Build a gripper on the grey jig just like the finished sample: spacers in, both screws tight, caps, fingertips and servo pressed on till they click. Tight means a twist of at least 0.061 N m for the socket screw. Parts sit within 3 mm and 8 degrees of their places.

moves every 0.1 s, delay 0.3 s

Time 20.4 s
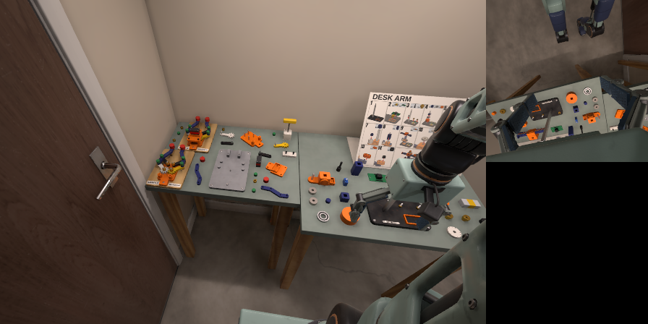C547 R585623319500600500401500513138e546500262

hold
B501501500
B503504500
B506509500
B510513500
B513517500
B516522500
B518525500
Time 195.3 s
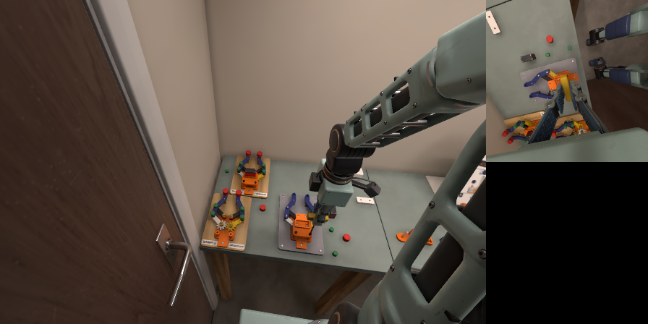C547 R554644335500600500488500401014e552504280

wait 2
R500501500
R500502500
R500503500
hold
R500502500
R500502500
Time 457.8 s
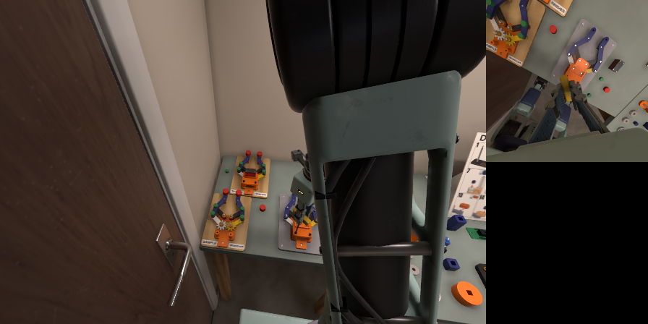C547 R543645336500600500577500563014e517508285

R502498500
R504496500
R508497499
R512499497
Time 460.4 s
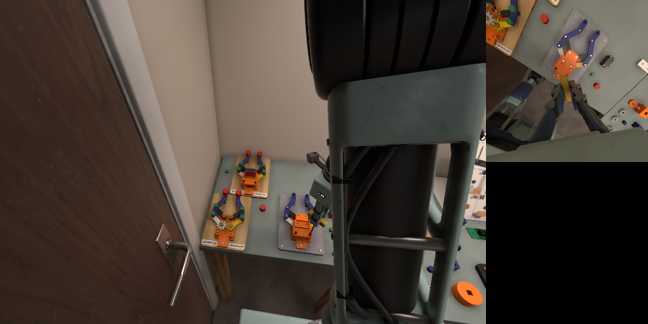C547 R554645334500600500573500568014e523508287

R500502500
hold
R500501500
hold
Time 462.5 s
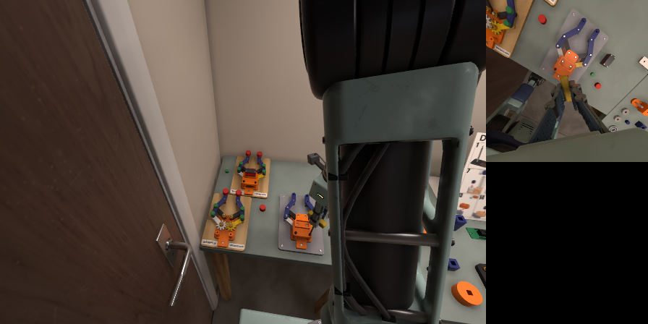C547 R554646334500600500576500565014e522508289

R500501500500503500500
hold
R500501500500502500500
R500501500500503500500
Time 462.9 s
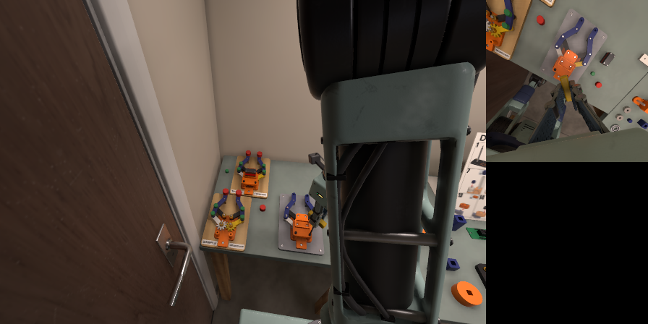C547 R554646334500600500578500563014e522508289

hold
R500501500500502500500
R500501500500502500500
hold
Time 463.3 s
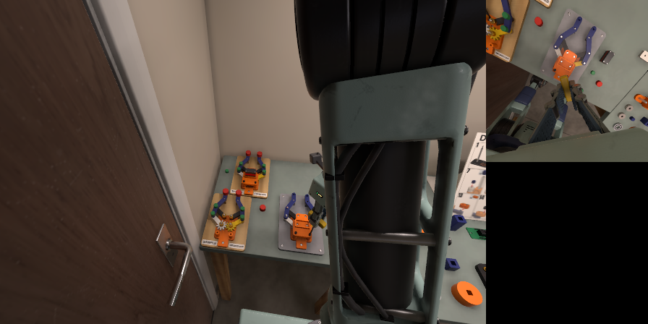C547 R554646334500600500580500560014e522509289

R500500500500500500500
hold
hold
hold
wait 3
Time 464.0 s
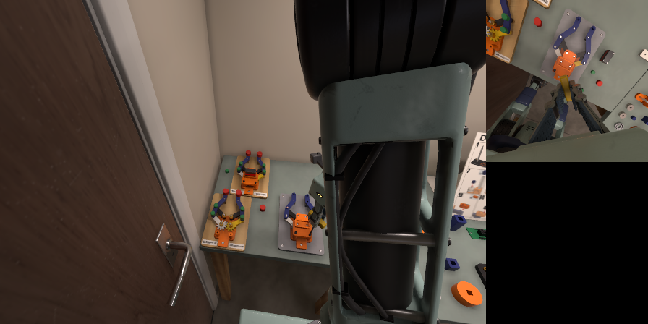C547 R554646334499600500581500559014e522509289

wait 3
R500500500500501500500
hold
R500500500500502500500
R500500500500502500500
R500500500500502500500
R500500500500502500500
R500500500500503500500
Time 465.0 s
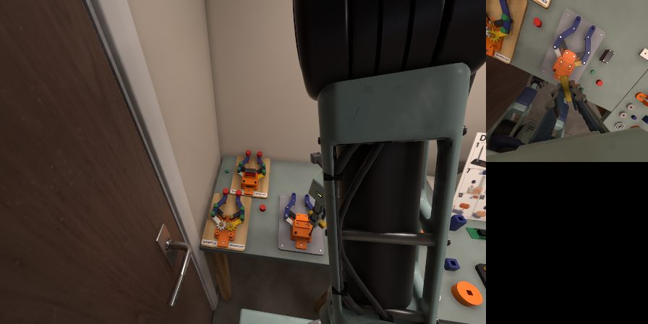C547 R554646334499600500581501558014e521509289

hold
hold
hold
hold
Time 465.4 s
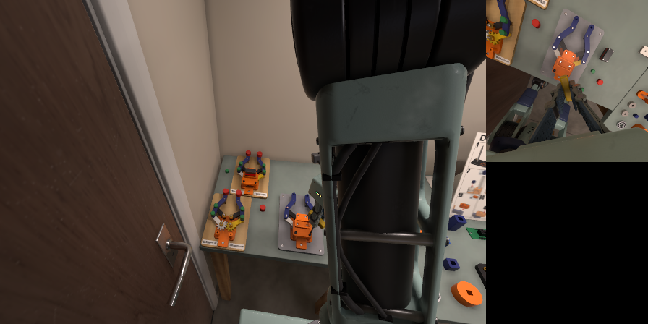C547 R554646334499600500583501555014e521509289

R500500500500501500500
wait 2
R500500500500498500500
R500500500500497500500
R500500500500496500500
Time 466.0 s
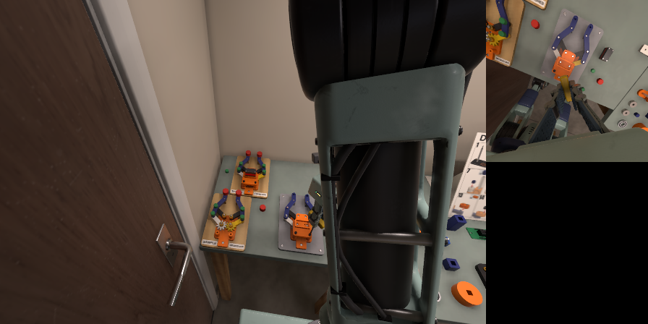C547 R554646334500600500584500554014e521509289

R500500500500496500500
R500500500500496500500
R500500500500495500500
R500500500500495500500
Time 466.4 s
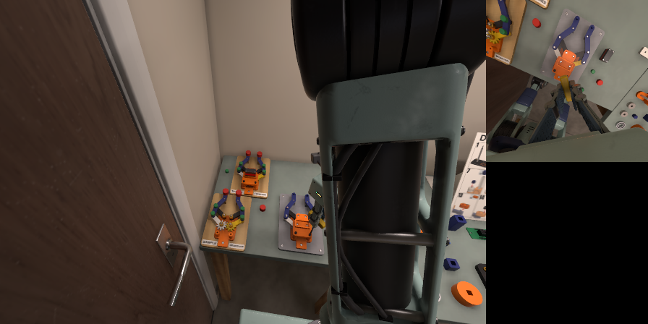C547 R554646334500600500582500557014e521509289

R500500500500496500500
R500499500
R500498500
R500498500
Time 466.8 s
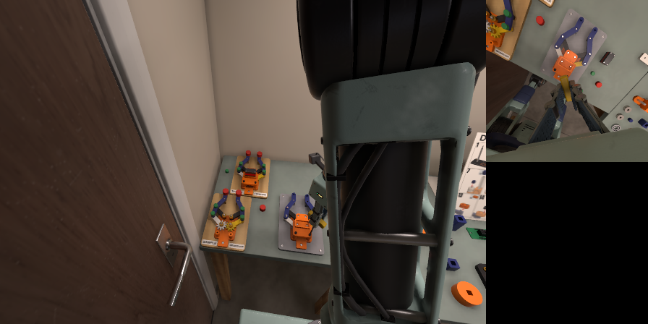C547 R554646334500600500578500563014e522508289

R500498500
hold
hold
hold
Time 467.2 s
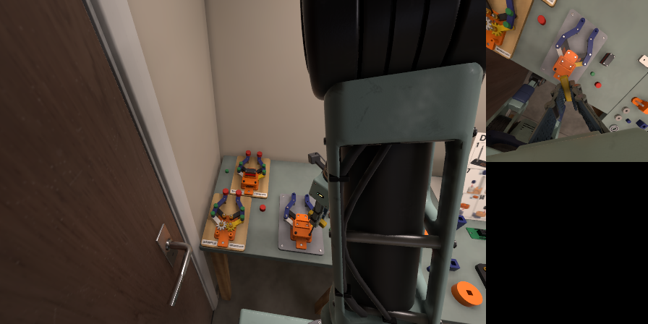C547 R554646334500600500577500564014e522508288

R500494501500499500500
R501488502500497500500
R503490503500492500500
R506495505500487500500
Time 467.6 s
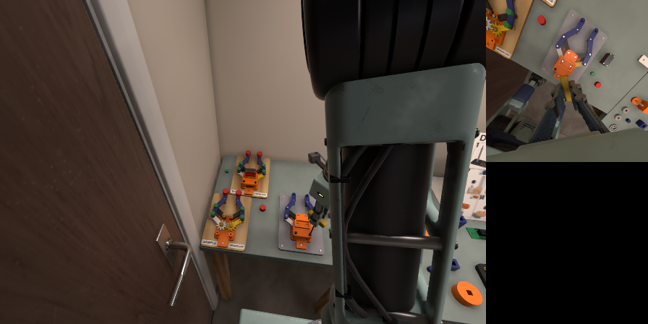C547 R554645334500600500576500564014e522508288

R507498507500484500500
R507498508500482500500
R509499508500481500500
R509500509500481500500
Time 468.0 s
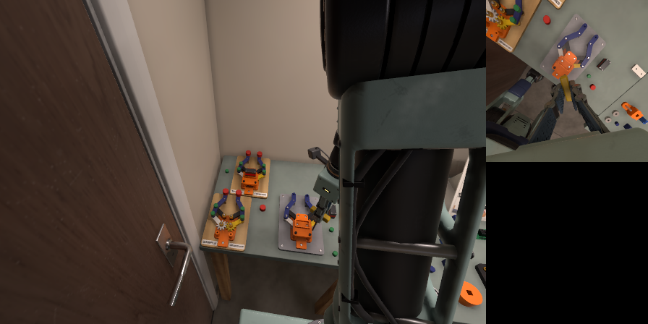C547 R555641336500600500568500573014e524507285

R508500509500481500500
R508500509500481500500
R508499509500481500500
R508499508500481500500
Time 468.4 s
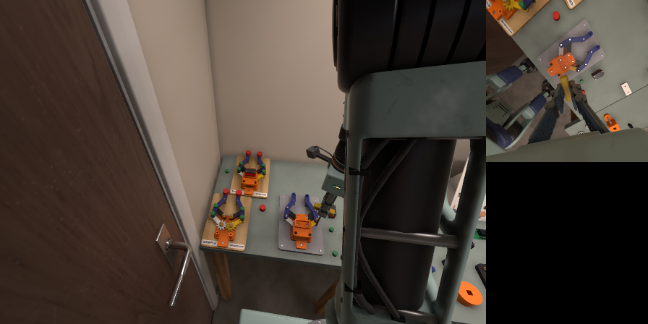C547 R559641339500600500546500589014e527507288

R508500508501481500500
R508500508501481500500
R508500509500481500500
R507500508500481500500
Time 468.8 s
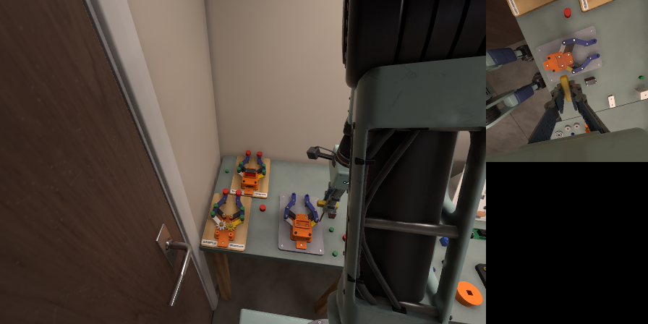C547 R562641343500600499518501598014e529508291

R507499508500481500500
R507499508500481500500
R508500509500481500500
R508500508501482500500
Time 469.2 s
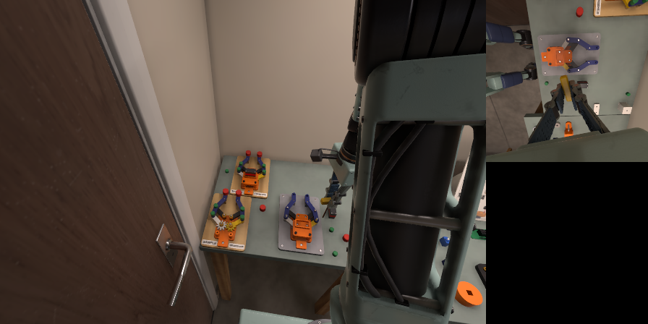C547 R566641347500600500486500599014e532509294

R508500508501482500500
R508500508500482500500
R508500509500481500500
R508499509500481500500
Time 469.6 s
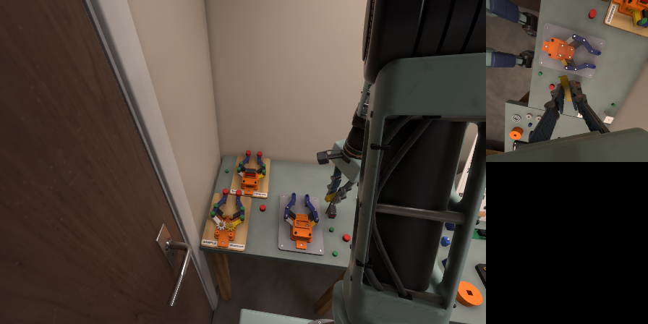C547 R569641351500600500458500591014e536510296

R508499508500481500500
R508500508500481500500
R508500508501481500500
R508500508501481500500
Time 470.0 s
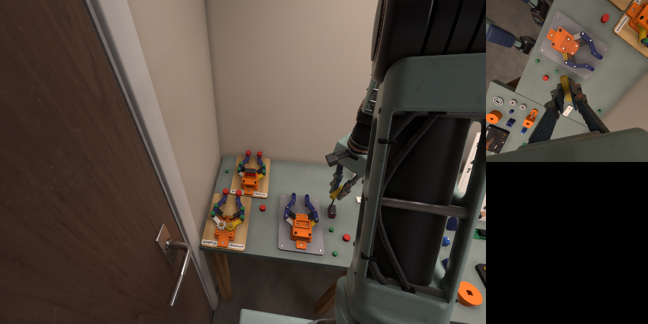C547 R573640355500600500434500575014e539512299

R507500508501481499500
R507500509500481499500
R507500508500481500500
R508500508500481500500
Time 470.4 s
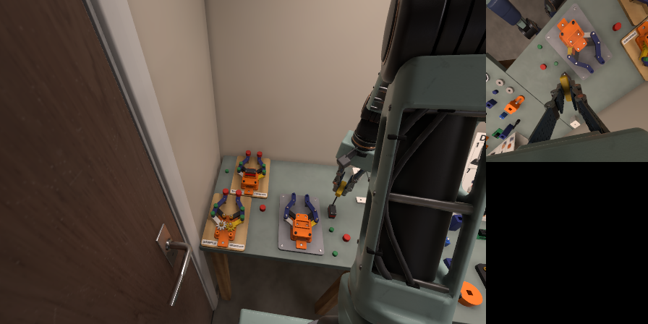C547 R576641358500600500415500553014e542513301

R508499508500481500500
R508499509500482500500
R508500509500482500500
R508500509500481500500
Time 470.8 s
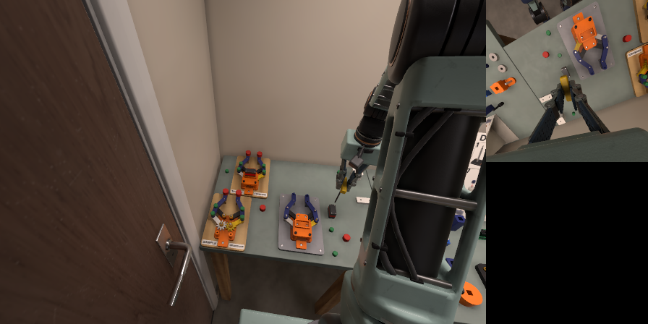C547 R579641362500600500404500526014e546514302

R508499509500481500500
R507499508500481500500e506504504
R508500507501481500500
R507500508501481500500
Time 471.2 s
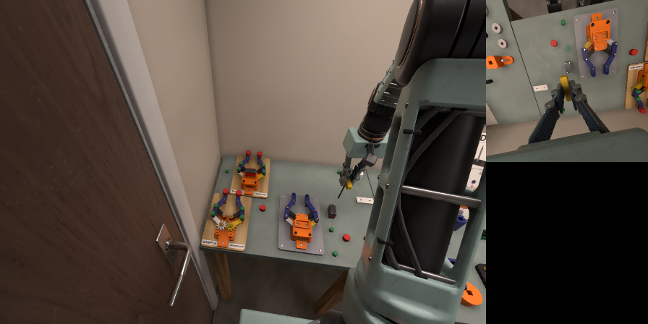C547 R583640366500600500400500498014e550516304

R508500509500481500500
R508500509500482500500
R508500508500482500500
R508499508500482500500
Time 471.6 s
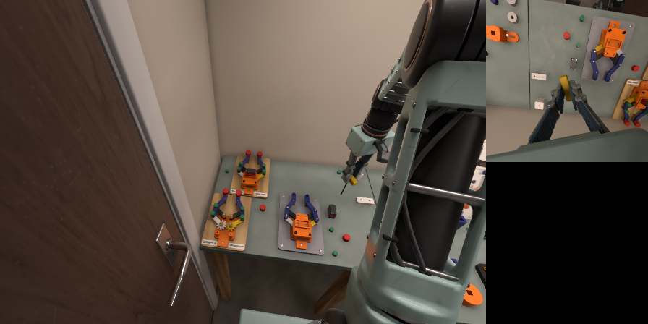C547 R586640370500600500405500469014e553518306

R508499508500481500500
R507500508500481500500
R508500508501481500500
R508500508501481500500
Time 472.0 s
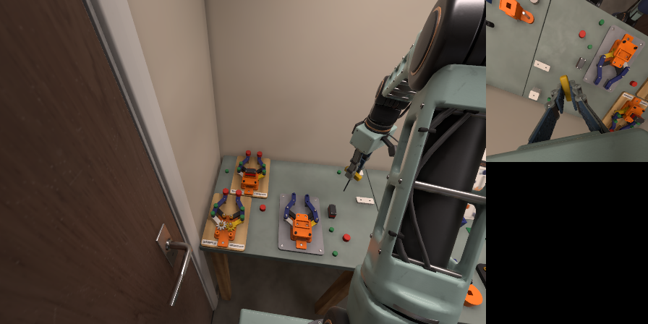C547 R589640373500600500417500444014e557520308

R508499509500481500500
R508500509500481500500
R507500508500482500500
R508500508500482500500
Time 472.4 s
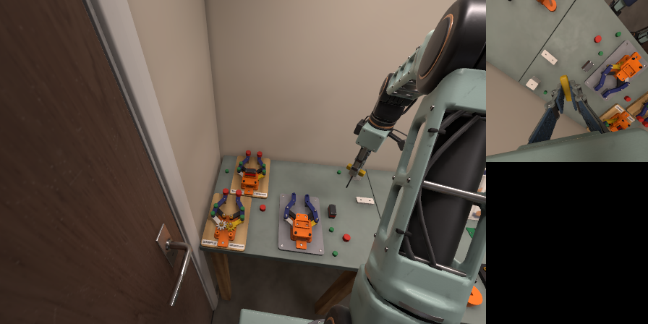C547 R593640377500600500437500422014e561522309

R508500508500481500500
R509500508501481500500
R511500512501481500500
R514501517500483500500
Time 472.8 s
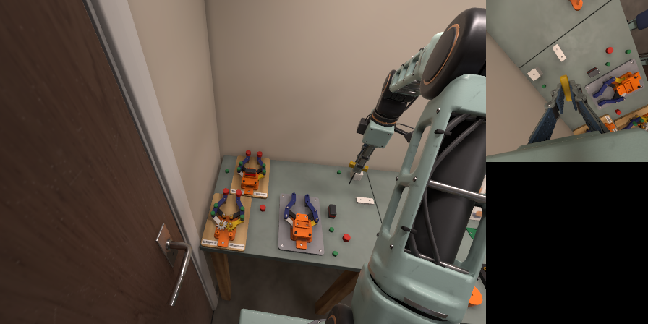C547 R596640381500600499461499408014e565526311

R519504524500490500500
R523506529500497500500
R524506531
R520506528501500499500
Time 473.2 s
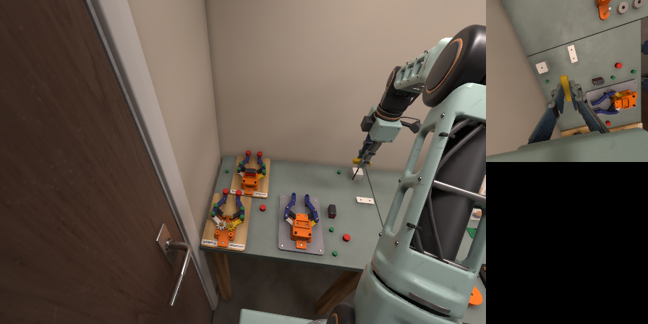C547 R602640387500600499487499401014e570530314

R512503517
hold
hold
hold
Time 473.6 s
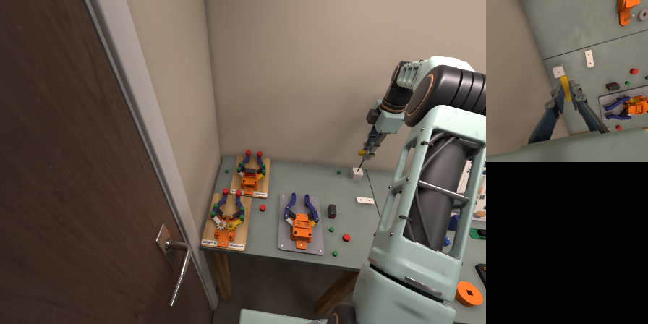C547 R611643399500600499488499401014e576545322

R506504508
R512509514
R509513511
R503512504
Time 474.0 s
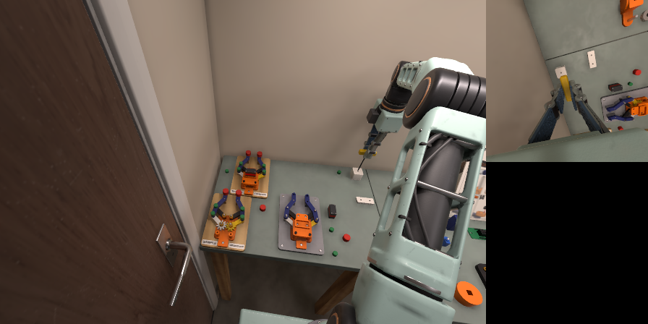C547 R611643400500600500488500401014e576547323

R500506501
hold
hold
hold
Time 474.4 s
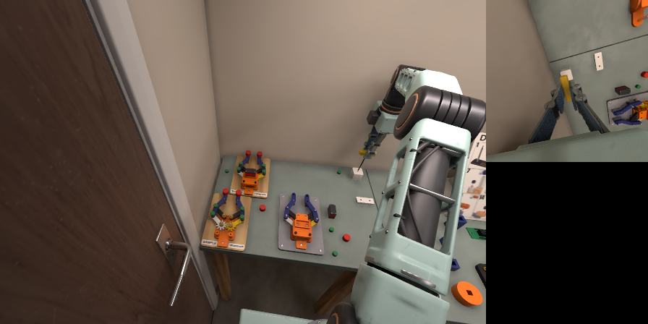C547 R614647404500600500488500401014e578556327

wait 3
R501501499
R501502499
R501503500
R500503500
R500504500
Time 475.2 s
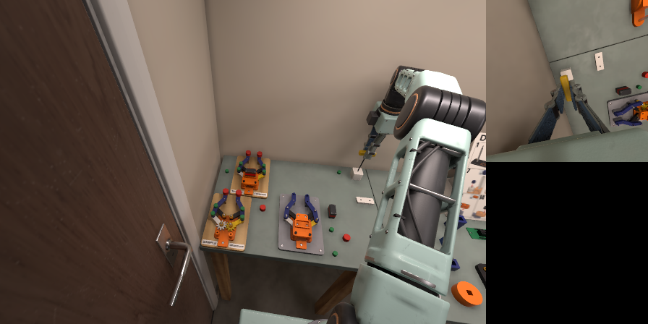C547 R614648404500600500488500401014e578555327

R500505500
R500506500
R500506500
R500505500
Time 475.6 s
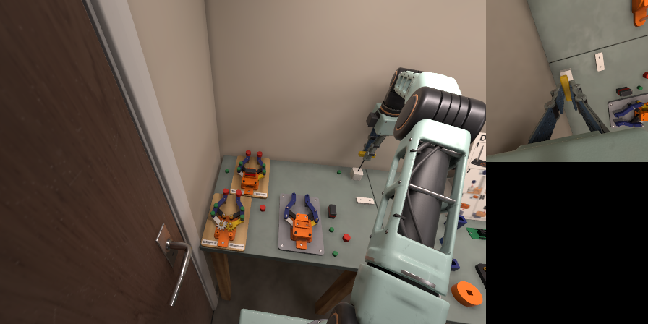C547 R614649404500600500488500401014e579556327

R500505500
R500506500
R500506500
R500505500
